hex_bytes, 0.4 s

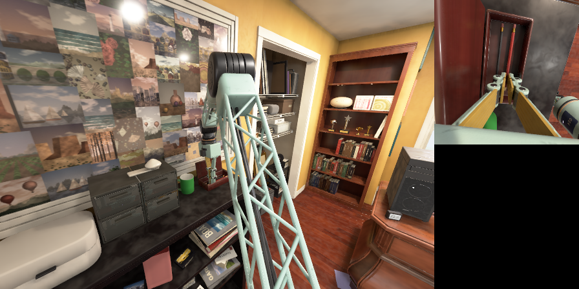R -31 507 870, 7 99 -8, 65 -10 -75, 6. Camera 545, 0 30 95, 100 0 0

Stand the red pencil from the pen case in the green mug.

70D7D34B085C6CB840FFF
